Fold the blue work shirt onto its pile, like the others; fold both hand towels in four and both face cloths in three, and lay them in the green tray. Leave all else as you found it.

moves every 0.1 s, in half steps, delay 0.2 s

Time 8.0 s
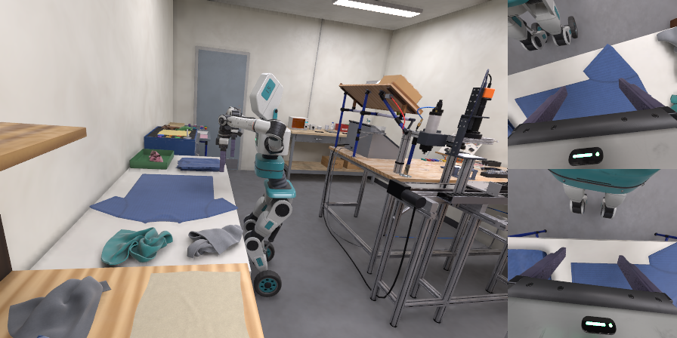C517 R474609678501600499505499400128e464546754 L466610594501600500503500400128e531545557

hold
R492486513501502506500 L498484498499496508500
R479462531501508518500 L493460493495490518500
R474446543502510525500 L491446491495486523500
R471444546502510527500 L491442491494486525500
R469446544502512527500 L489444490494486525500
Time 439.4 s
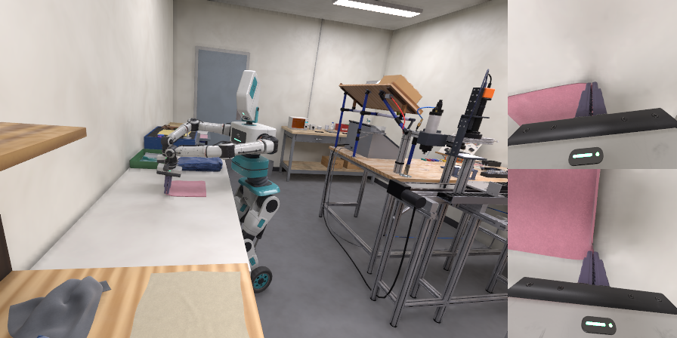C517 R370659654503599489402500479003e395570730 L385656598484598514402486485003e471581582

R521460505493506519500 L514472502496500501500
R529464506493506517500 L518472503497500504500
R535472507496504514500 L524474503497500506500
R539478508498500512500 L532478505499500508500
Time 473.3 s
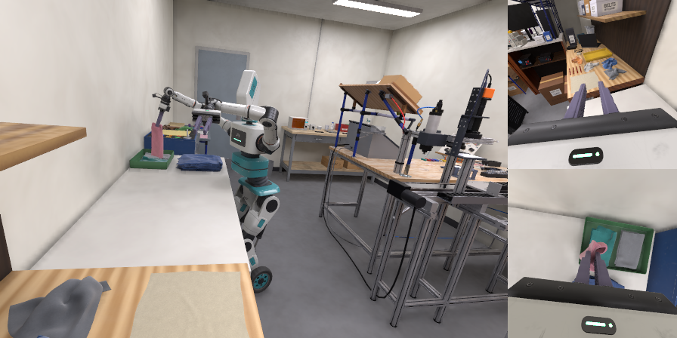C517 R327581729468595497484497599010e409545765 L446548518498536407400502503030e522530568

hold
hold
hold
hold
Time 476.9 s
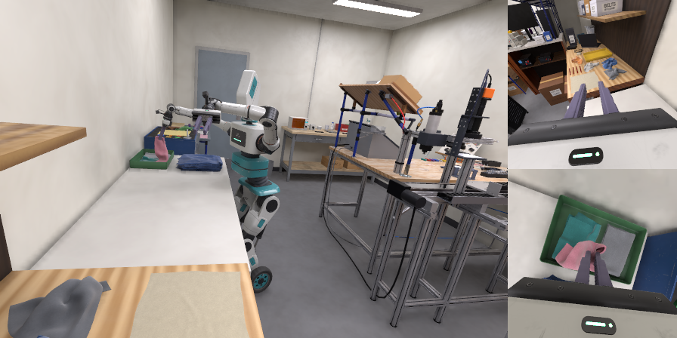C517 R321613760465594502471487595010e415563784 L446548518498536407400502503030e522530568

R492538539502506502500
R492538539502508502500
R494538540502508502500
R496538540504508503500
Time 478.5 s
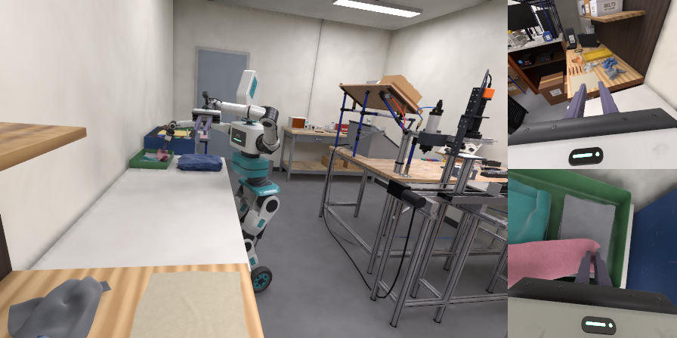C517 R316648794463592514487480597010e415573786 L446548518498536407400502503030e522530568

hold
hold
hold
R497488492
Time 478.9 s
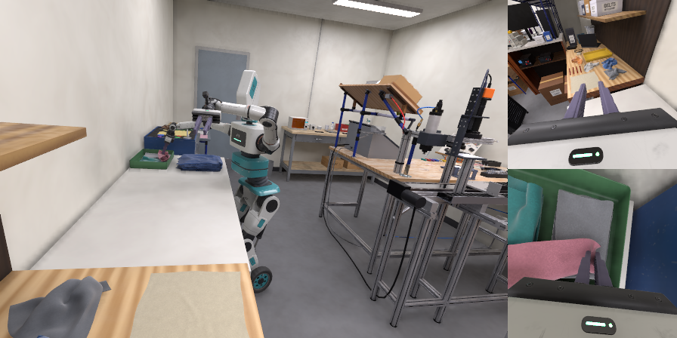C517 R315650796462592514487480597010e415574785 L446548518498536407400502503030e522530568

R497474481
R494458473
R494452469498500498500
R493450465
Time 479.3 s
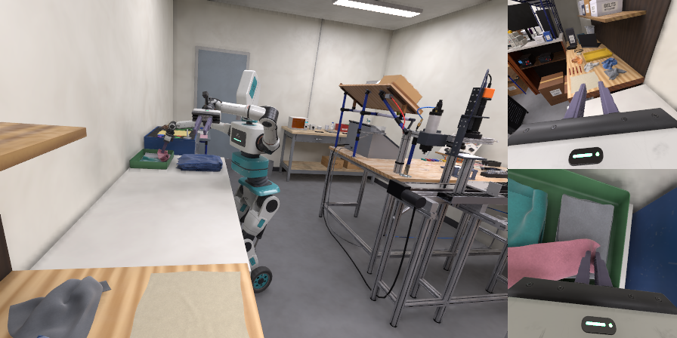C517 R315644793462591514487480597010e415572785 L446548518498536407400502503030e522530568

R493452463498500500500
R493452463496500501500
R491450462496500501500
R492452458496500501500
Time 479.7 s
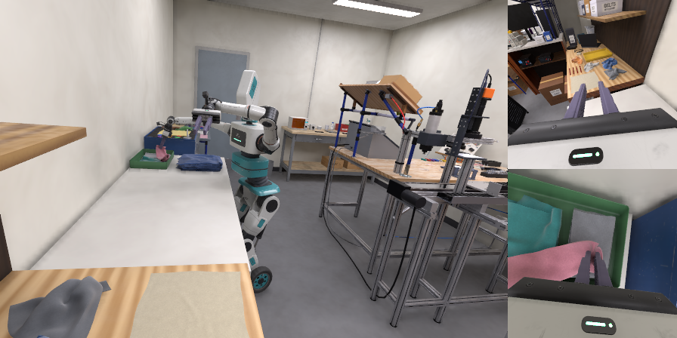C517 R313633785462592512487482597010e413569783 L446548518498536407400502503030e522530568

R492454458496500501500
R494454459496498499500
R494454459496498499500
R494456457496500501500
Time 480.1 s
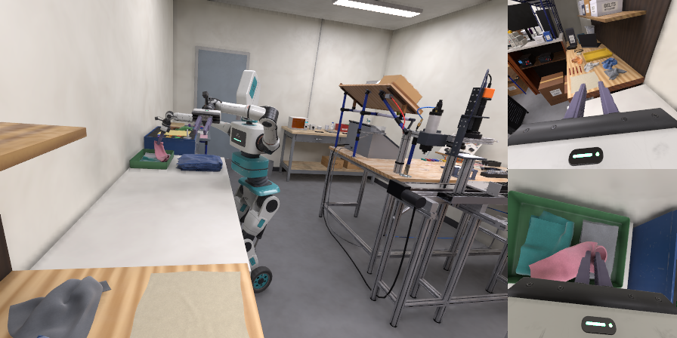C517 R312623776462592509487485598010e412566780 L446548518498536407400502503030e522530568

R494456457496500501500e492476483
R496456457496498501500
R498454457
R500456458498500502500
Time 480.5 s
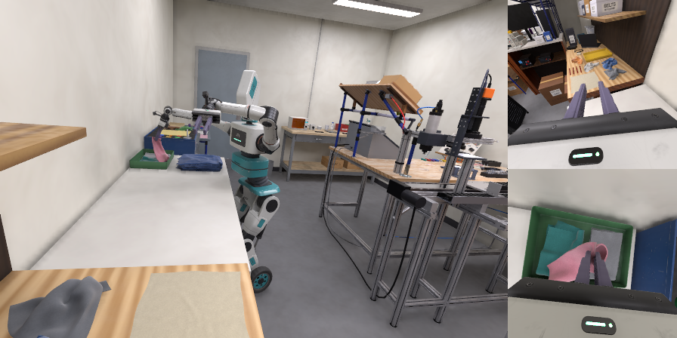C517 R311613766461592506486488598010e410561777 L446548518498536407400502503030e522530568

R500454458496500501500
R502454458
R502456458498498500500
R500456458498498500500
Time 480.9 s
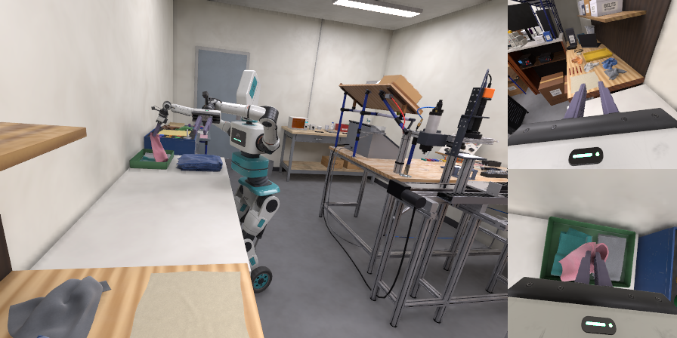C517 R311603757460592503486490599010e409557773 L446548518498536407400502503030e522530568

R500454458498500502500
R500454460498500502500
R502456462498498502500
R501466468
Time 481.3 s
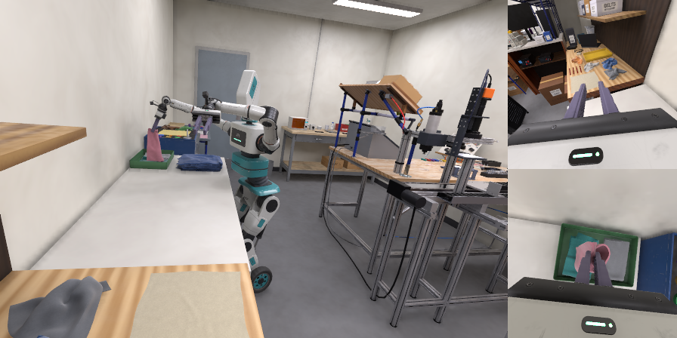C517 R311593747460591502485492599010e407553767 L446548518498536407400502503030e522530568

R499478478498500502500
R500488488
hold
hold
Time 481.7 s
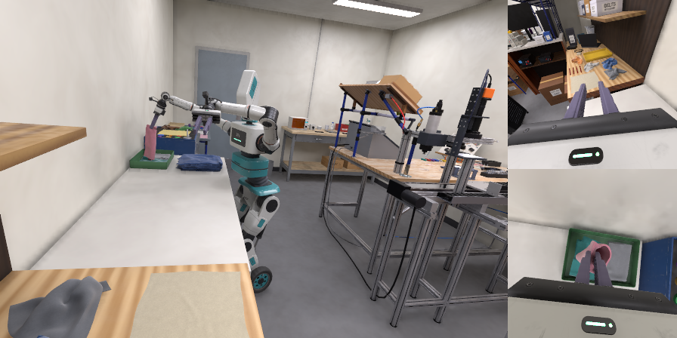C517 R311587742459591500485493599010e406550764 L446548518498536407400502503030e522530568

hold
hold
hold
hold
